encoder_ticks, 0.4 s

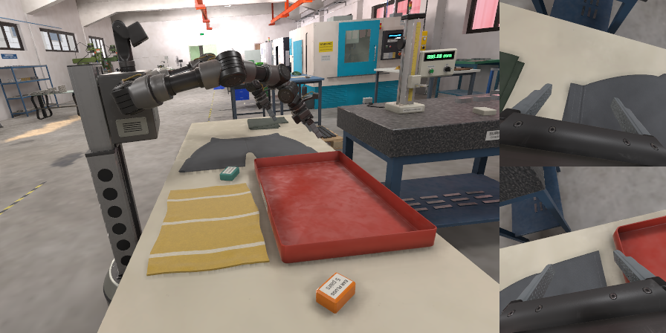R joints 104 17 -123 57 -53 1 -36, 791 -276 115, 52 -8 -85, -15 -99 0, 110. L joints 105 13 -115 68 -56 1 -40, 740 141 115, 46 -8 -88, -15 -99 0, 110. Torso joints 643. Base. Camera 232 -1432 444, 21 91 -35, 97 -24 -7
3234,2246,652,2696,1450,2064,1634,110,3242,2191,735,2819,1413,2059,1592,110,643,0,0,2048

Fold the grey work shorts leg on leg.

3192,2232,644,2647,1482,2065,1616,80,3201,2171,723,2773,1440,2050,1573,78,643,0,0,2048
